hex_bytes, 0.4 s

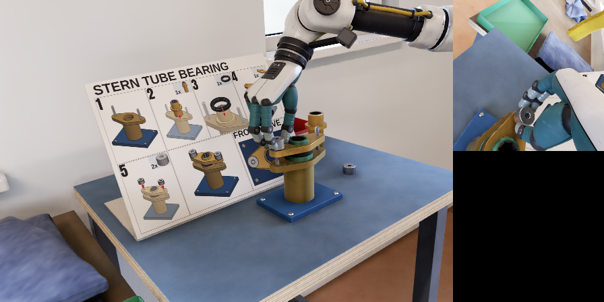R 70 239 687, 0 100 0, -79 0 -61, 20, tips 15 28 124, 24 62 126, 6 63 125, -10 43 56, -22 42 51. Base. Camera 383, -3 34 94, 100 9 0

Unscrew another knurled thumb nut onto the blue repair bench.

80080080080E809447F2A800800800800800800800800800800800800800800800800800800
